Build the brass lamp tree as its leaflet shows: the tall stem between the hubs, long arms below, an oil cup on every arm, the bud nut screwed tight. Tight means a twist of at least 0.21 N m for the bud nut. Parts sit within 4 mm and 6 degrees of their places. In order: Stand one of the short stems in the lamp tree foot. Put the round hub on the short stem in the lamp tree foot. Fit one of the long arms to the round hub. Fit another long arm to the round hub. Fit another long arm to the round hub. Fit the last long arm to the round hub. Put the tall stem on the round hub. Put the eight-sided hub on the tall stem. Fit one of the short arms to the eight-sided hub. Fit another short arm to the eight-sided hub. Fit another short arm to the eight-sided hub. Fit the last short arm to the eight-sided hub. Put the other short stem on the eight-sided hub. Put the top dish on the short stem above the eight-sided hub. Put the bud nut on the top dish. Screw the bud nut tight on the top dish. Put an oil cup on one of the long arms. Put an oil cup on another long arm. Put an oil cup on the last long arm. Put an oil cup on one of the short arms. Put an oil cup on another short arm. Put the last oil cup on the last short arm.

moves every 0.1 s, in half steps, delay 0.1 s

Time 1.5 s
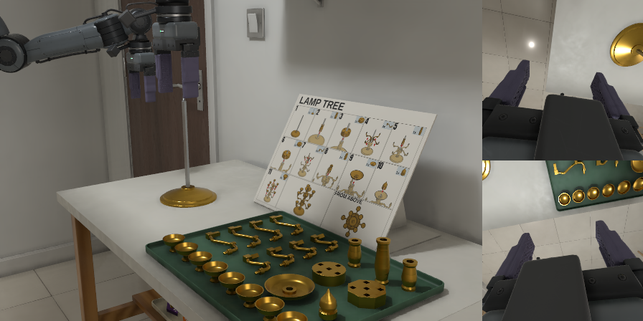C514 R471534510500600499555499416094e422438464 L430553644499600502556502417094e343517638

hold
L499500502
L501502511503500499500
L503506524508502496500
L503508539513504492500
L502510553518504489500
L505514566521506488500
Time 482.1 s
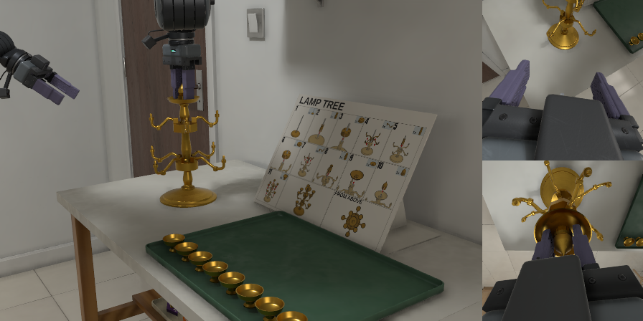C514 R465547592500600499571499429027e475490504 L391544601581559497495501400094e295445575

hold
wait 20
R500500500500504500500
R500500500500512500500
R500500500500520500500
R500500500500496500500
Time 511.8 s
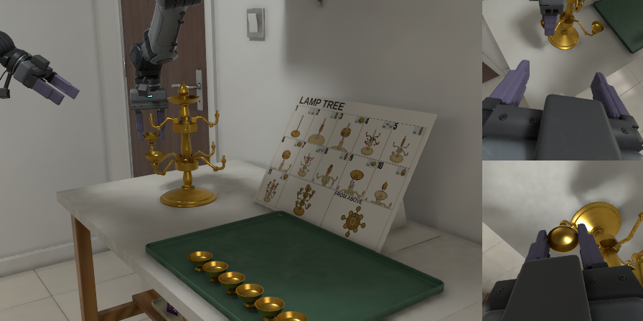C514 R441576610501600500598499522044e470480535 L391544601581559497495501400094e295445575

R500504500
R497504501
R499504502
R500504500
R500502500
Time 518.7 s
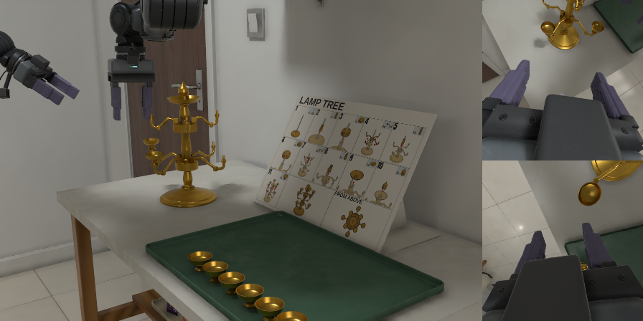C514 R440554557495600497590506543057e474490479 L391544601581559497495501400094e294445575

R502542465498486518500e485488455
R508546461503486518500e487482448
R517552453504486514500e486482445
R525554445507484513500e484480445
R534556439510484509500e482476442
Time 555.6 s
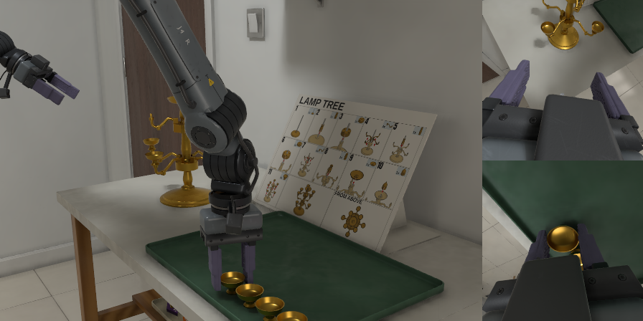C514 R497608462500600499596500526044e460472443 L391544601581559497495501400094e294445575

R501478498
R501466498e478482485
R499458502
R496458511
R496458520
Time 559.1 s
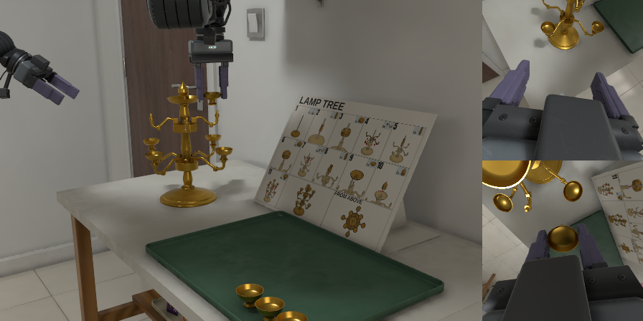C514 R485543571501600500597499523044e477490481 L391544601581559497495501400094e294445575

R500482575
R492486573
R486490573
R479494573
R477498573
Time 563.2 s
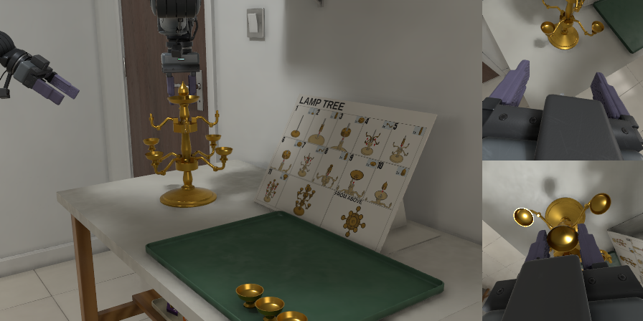C514 R463553614501600499598499521044e470485525 L391544601581559497495501400094e294445575

R500504500
hold
R500502500
R500504500
hold
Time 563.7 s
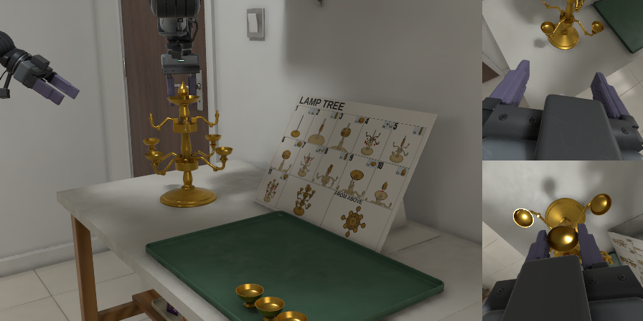C514 R463554614501600499598499521044e470485525 L391544601581559497495501400094e294445575

R500502500
R500504500
hold
R500500500
hold
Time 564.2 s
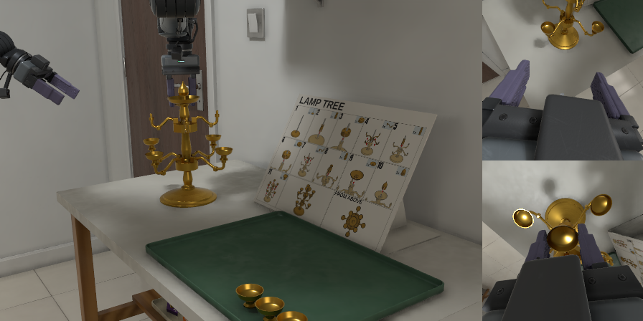C514 R463554614501600499598499521044e470485526 L391544601581559497495501400094e294445575

hold
hold
hold
hold
R500500500500500500515
R500500500500500500512
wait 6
R500498500
R500496500
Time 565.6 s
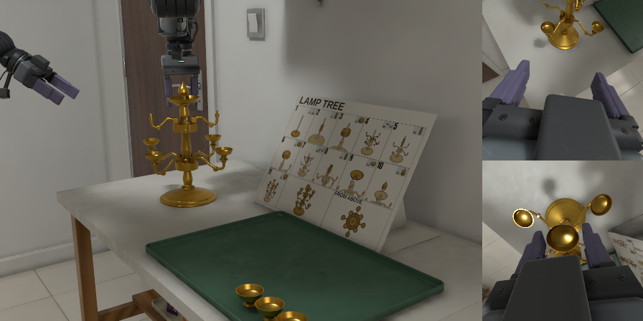C514 R463554614501600499598499521056e470485526 L391544601581559497495501400094e294445575

R501486498
R499476497
R498464499
R496458499
R490458493
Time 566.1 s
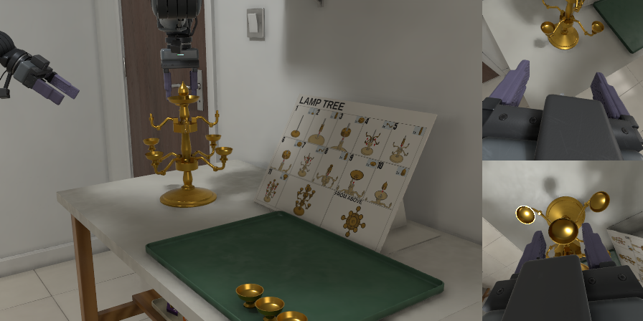C514 R462549614501600499598499521056e471485525 L391544601581559497495501400094e294445575

R476464484
R460476473
R449484463
R447490456500498500500
R450494453500494500500
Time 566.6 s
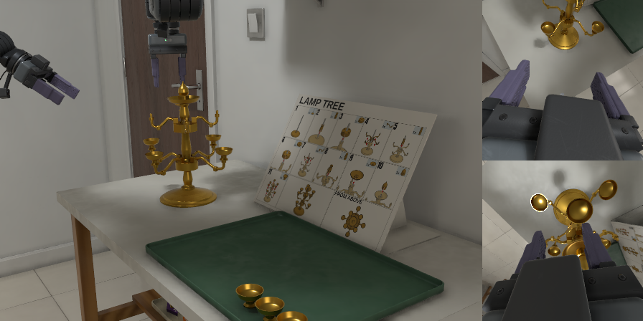C514 R452540607501600500598499521056e471488518 L391544601581559497495501400094e294445575

R465498445500486500500
R477498438500480500500
R492502432498474499500
R499504430498472499500
R502504427499470502500
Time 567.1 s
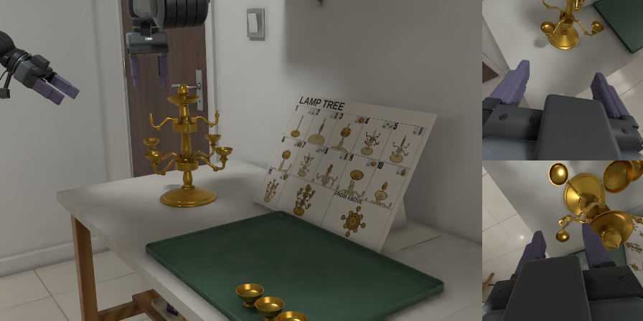C514 R445539592501600500593499536056e474490508 L391544601581559496495501400094e294445575

R504506426499470502500
R506510426500474500500
R509514430500476500500
R513520431500478500500
R518524430500482500500
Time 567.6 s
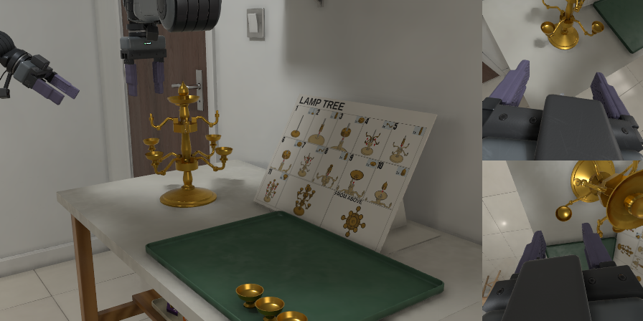C514 R446542573501600500581499559056e480491488 L391544601581559497495501400094e294445575

R520524429498484499500
R522526429498484499500
R521526431500482500500
R519526431500482500500
R520528429500484500500
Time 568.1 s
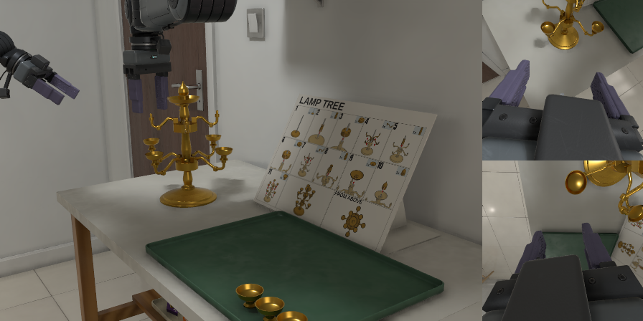C514 R452549551501600500568499574056e489485466 L391544601581559497495501400094e294445575

R519526431500484500500
R521526431500484500500
R523526432500484500500
R526526431500486500500
R526526437500490500500
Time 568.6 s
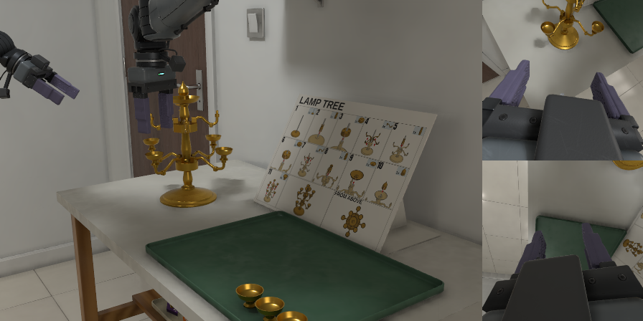C514 R458557532501600500556499583056e498476452 L391544601581559497495501400094e294445575

R516516463
R505504489
R500500500
hold
R502502494
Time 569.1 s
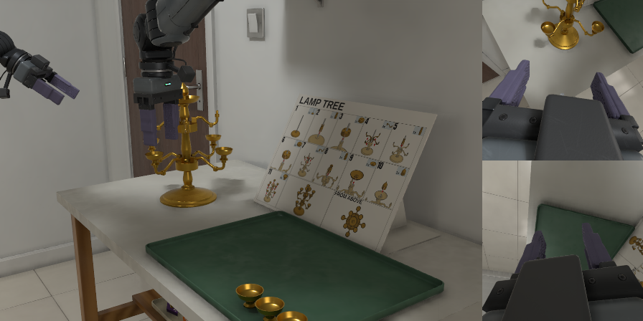C514 R461559525501600501553499585056e501474449 L391544601581559497495501400094e294445575

R515514473e500484479
R531524449500498500500
R536528438
R535528440
R535530440
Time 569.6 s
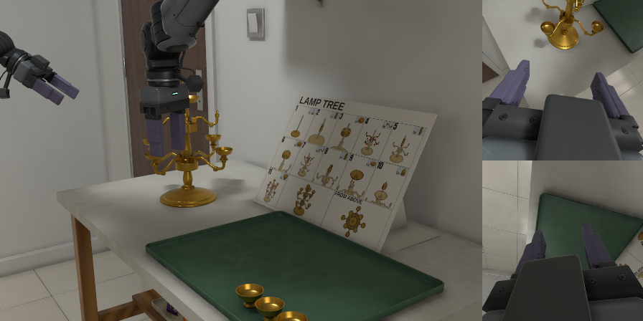C514 R467565514501600500552499585056e503466440 L391544601581559497495501400094e295445575

R538530439
R538528439
R536528438
R536530438
R538530439
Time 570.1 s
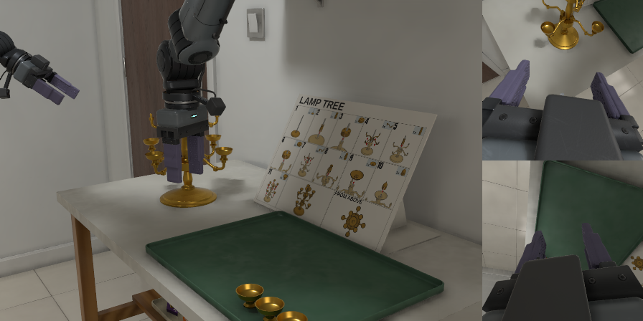C514 R476572498501600501552499585056e508459435 L391544601581559497495501400094e295445575

R538530439
R538530439
R535528440
R535528440500500500504
R538530439
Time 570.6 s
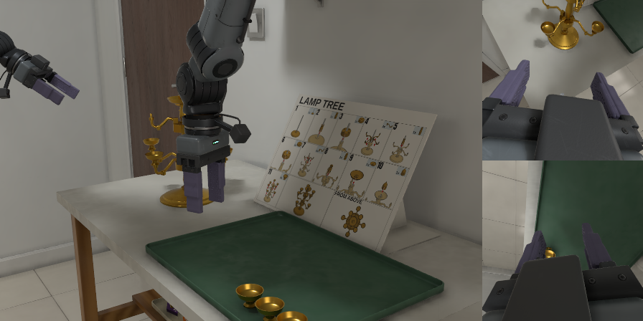C514 R487581479501600501552499585056e513451433 L391544601581559497495501400094e295445575

R538530439
R536530438
R536530438500500500504
R535530440500500500497
R534530444
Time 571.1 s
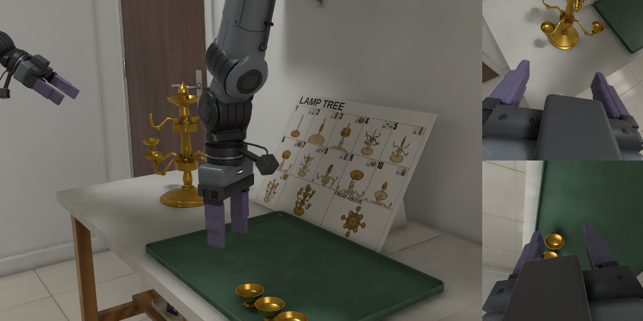C514 R498590462501600501552499585060e514450432 L391544601581559497495501400094e295445575

R529532453
R524534463
R513536477
R505538491
R501540496
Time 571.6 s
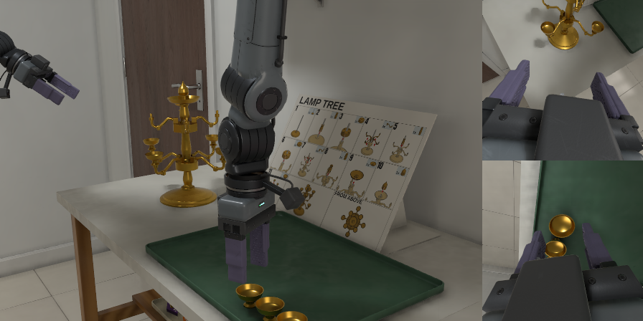C514 R504599452501600501552499585057e512454434 L391544601581559497495501400094e295445575

R500538500
R500532500
R500522500
R500512500
hold
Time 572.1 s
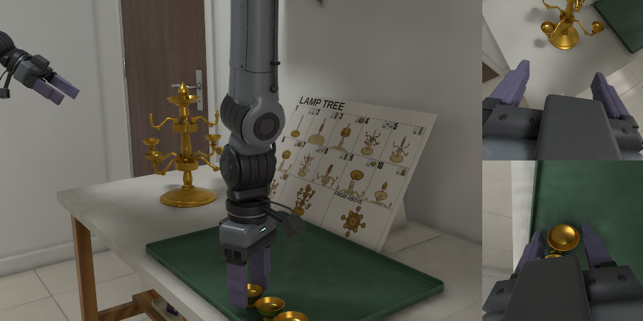C514 R504608451501600501552499585057e507462438 L391544601581559497495501400094e295445575

hold
R500500500
hold
hold
R500500500500500500460
R500500500500500500460
R500500500500500500460
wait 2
R500500500500500500460
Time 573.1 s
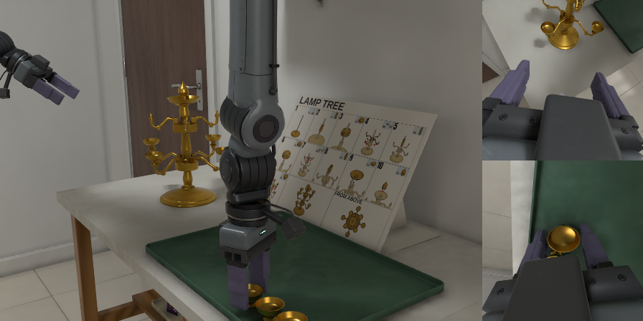C514 R504609451501600501552499585045e507463439 L391544601581559497495501400094e295445575

R500500500500500500490
R500500500500500500490
R500500500500500500490
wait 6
R500496500
R500488500
R503478499
R500466500
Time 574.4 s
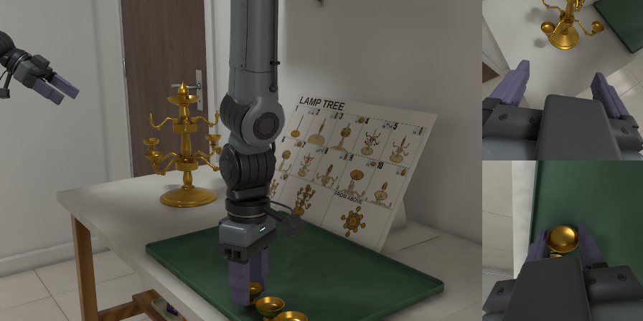C514 R504606451501600500552499585044e508460437 L391544601581559497495501400094e295445575

R497456503
R493454510500498500500
R488456519500496500500
R479460535500494500500
R473462548500492500500
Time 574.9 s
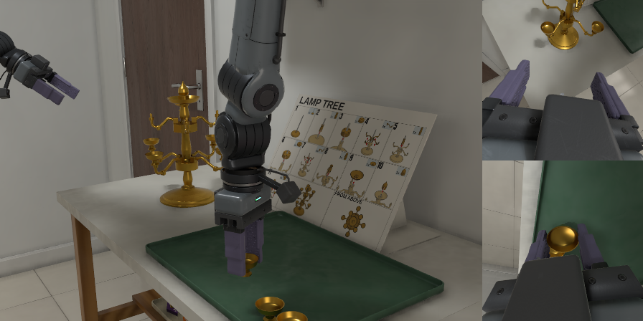C514 R501594456501600500550499587044e514451433 L391544601581559497495501400094e295445575

R466466556500490500500
R463468560500490500500e501498498
R462468561500490500500
R462468561500490500500
R464466562500490500500
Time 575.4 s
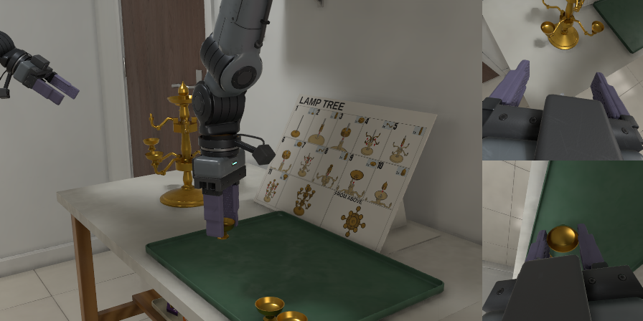C514 R491584473501600500541499591044e515450433 L391544601581559497495501400094e294445575

R464466562500490500500
R463466564502488501500
R463466564502488501500
R464466562500490500500
R462466561500490500500
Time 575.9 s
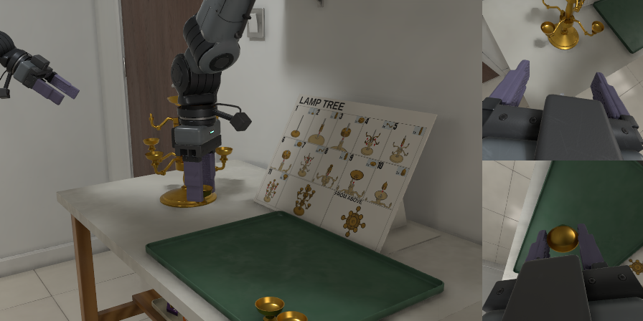C514 R481575490501600501531499595044e515454436 L391544601581559497495501400094e294445575

R462466561500490500500
R464466562500490500500
R463468564499488502500
R462468561499488502500
R462466561500490500500
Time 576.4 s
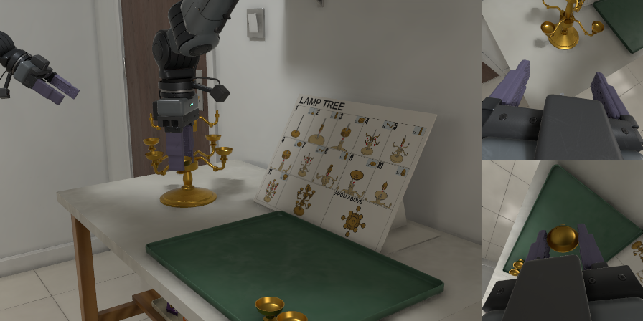C514 R471566506501600501522499598044e512460439 L391544601581559497495501400094e294445575

R462466561500490500500
R464466562500490500500
R462466561500490500500
R462468561500490500500
R463468564500490500500
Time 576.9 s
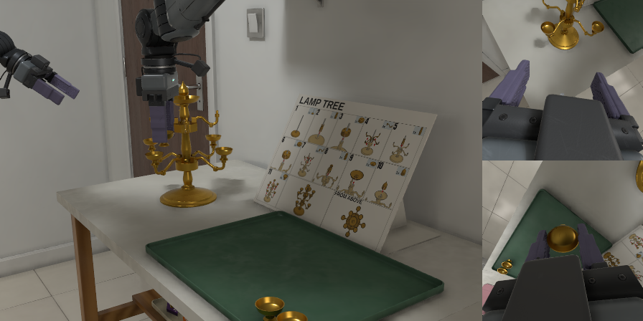C514 R461557523501600501512499599044e505471447 L391544601581559497495501400094e294445575

R468470568500488500500
R472474571500490500500
R476480572500490500500
R477482573500490500500
R481482576500490500500
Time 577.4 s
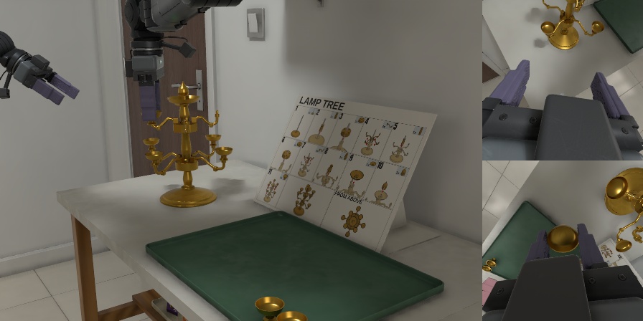C514 R452549545501600501501499600044e489484462 L391544601581559497495501400094e294445575

R480482578500490500500
R478482577500490500500
R479482575502490501500
R479482573502490501500
R479484573500490500500
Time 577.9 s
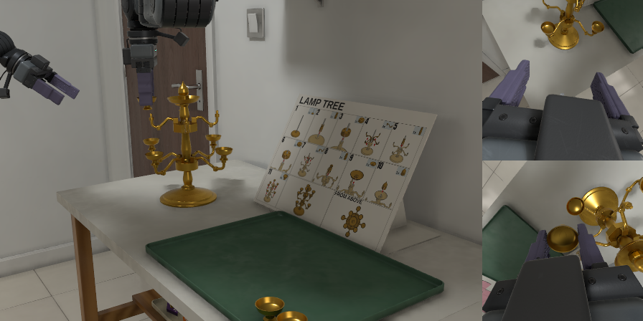C514 R447544564500600501492499600044e479489476 L391544601581559497495501400094e294445575

R481486574500490500500
R487488569500492500500
R492496558500494500500
R497506551
R503512543502498501500
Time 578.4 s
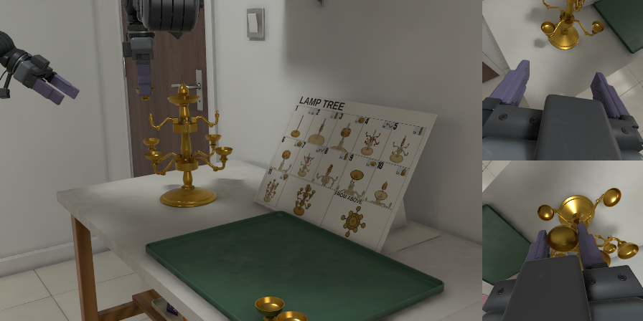C514 R443542583500600500484500599044e471491495 L391544601581559497495501400094e294445575

R507516538
R508514530
R504510522
R503506511
R501502504
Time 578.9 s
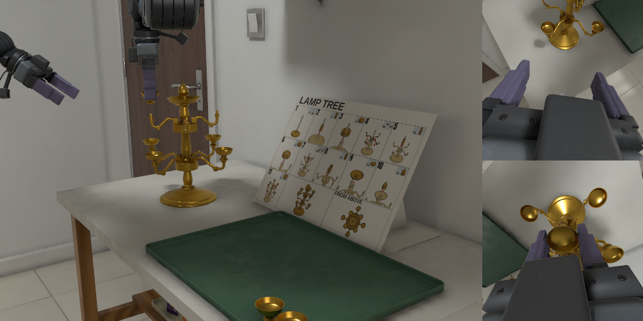C514 R444546591500600501484499599044e471490504 L391544601581559497495501400094e294445575

hold
R500500500
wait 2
R500502500
R498506499
R499508497
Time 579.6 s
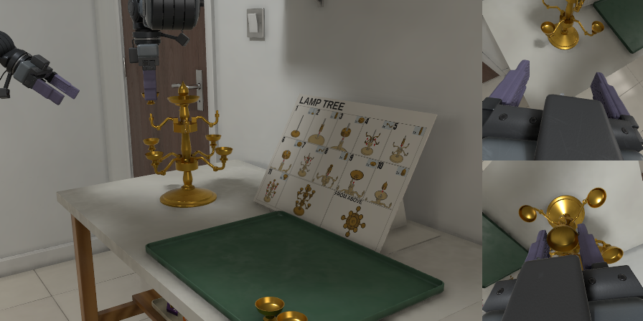C514 R444546592500600501484499599044e471490504 L391544601581559497495501400094e294445575

R499508497
R498508499
R499508502
R500506500
R500508500
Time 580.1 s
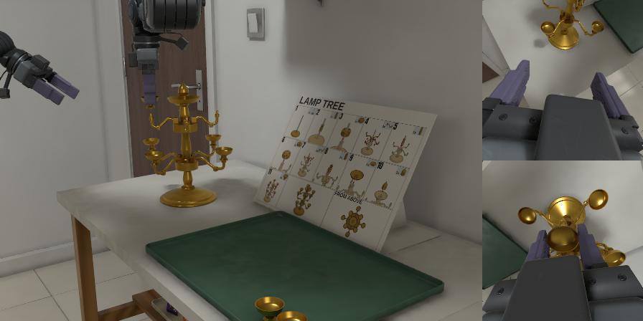C514 R444549591500600501484499599044e471490504 L391544601581559497495501400094e294445575

R500508500
R500506500
R500508500
R500508500
R499506502
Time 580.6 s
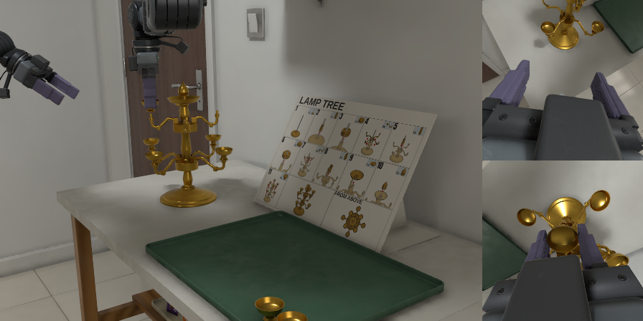C514 R444551591500600501484499599044e472490504 L391544601581559497495501400094e294445575

R500504500
R500504500
R500504500
R500504500
R500504500
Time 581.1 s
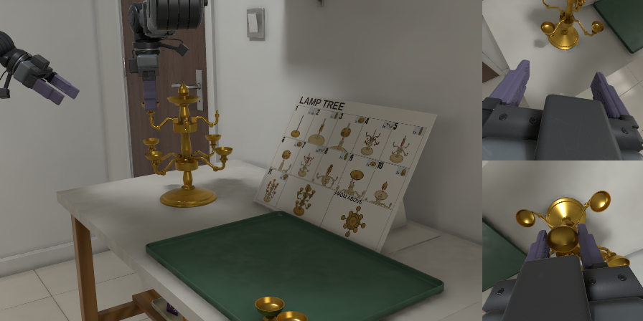C514 R444552591500600501484499599044e472490505 L391544601581559497495501400094e294445575

R500504500
hold
R500502500
R500504500
R500504500
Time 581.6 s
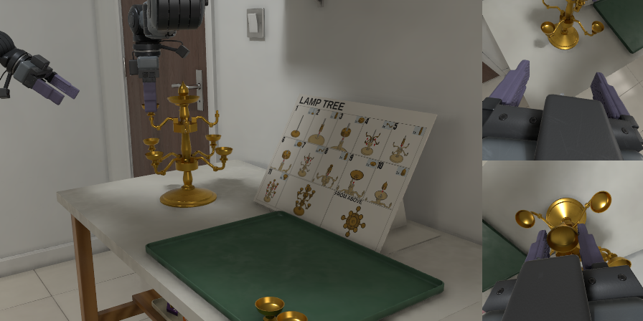C514 R444553591500600501484499599044e473490505 L391544601581559497495501400094e294445575

R500504500
R500504500
hold
R500504500
hold
